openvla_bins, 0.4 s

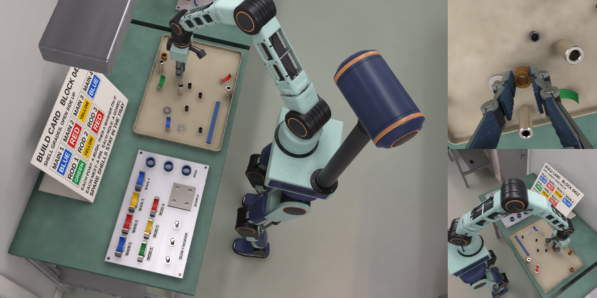R -165 -299 1872, -10 42 90, -22 87 -43, 23. Base. Camera 1641, 10 -42 -90

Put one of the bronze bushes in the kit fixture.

129 122 116 128 128 128 1 128 128 128
